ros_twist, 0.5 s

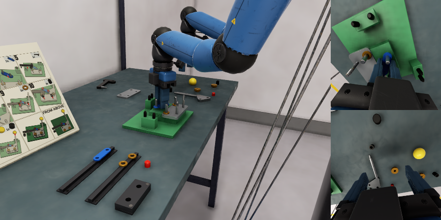R 508 -400 121, 0 0 -100, 0 -100 0, 94. L 464 -53 58, 0 0 -100, 86 -50 0, 19. Base. Camera 99 723 379, 38 -85 -37, -91 -42 3

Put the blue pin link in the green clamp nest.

right_twist: {linear: {x: 0.000, y: 0.000, z: 0.000}, angular: {x: 0.00, y: 0.00, z: 0.00}}
right_gripper: {position: 0.094}
left_twist: {linear: {x: -0.001, y: 0.002, z: -0.007}, angular: {x: 0.00, y: 0.00, z: 0.00}}
left_gripper: {position: 0.014}
cmd_vel: {linear: {x: 0.000, y: 0.000}, angular: {z: 0.000}}
